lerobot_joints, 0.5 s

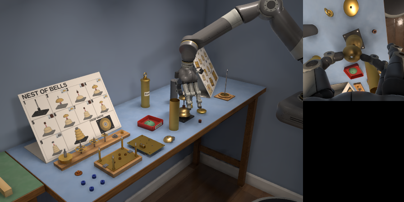R joints -12 37 29 91 -41 64 -131, 578 316 119, 7 -1 -100, -95 30 -6, 44, tips 0 -39 160, 30 103 172, 0 28 159, -30 103 172. Torso joints 755. Camera -373 1380 701, 69 -61 -39, -66 -75 0
{"j1.pos": -11.8, "j2.pos": 37.0, "j3.pos": 28.8, "j4.pos": 91.3, "j5.pos": -41.5, "j6.pos": 64.2, "j7.pos": -131.0, "grip.pos": 29, "thumb_x.pos": 0.0, "thumb_y.pos": -38.7, "thumb_z.pos": 159.9, "index_x.pos": 30.3, "index_y.pos": 103.4, "index_z.pos": 171.9, "middle_x.pos": 0.0, "middle_y.pos": 28.3, "middle_z.pos": 159.1, "ring_x.pos": -30.3, "ring_y.pos": 103.4, "ring_z.pos": 171.5, "t1.pos": 754.9}

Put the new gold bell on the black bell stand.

{"j1.pos": -11.8, "j2.pos": 38.1, "j3.pos": 28.5, "j4.pos": 92.6, "j5.pos": -41.5, "j6.pos": 61.3, "j7.pos": -129.1, "grip.pos": 19, "thumb_x.pos": 0.0, "thumb_y.pos": -35.3, "thumb_z.pos": 159.0, "index_x.pos": 30.3, "index_y.pos": 103.4, "index_z.pos": 171.9, "middle_x.pos": 0.0, "middle_y.pos": 22.4, "middle_z.pos": 156.8, "ring_x.pos": -30.3, "ring_y.pos": 103.5, "ring_z.pos": 171.4, "t1.pos": 754.9}
